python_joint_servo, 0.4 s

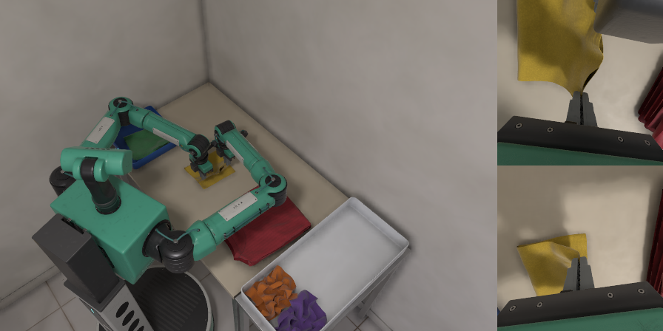R joints 88 22 -94 87 -91 86 83, 624 -53 83, -1 0 -100, -31 -95 1, 2. L joints 88 19 -95 105 -94 86 -111, 501 -6 83, 0 1 -100, -31 -95 -1, 2. Torso joints 598. Base. Camera -299 -758 1543, 52 33 -79, 54 -84 0
right.servo_j([1.540, 0.378, -1.640, 1.519, -1.594, 1.493, 1.453])
right.gripper.move(0.002)
left.servo_j([1.538, 0.327, -1.653, 1.839, -1.632, 1.495, -1.937])
left.gripper.move(0.002)
torso.move(0.598)
base.move(0.000, 0.000, 0.000)

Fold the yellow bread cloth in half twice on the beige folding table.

right.servo_j([1.589, 0.306, -1.606, 1.442, -1.549, 1.548, 1.446])
right.gripper.move(0.006)
left.servo_j([1.594, 0.407, -1.607, 1.865, -1.565, 1.543, -1.995])
left.gripper.move(0.000)
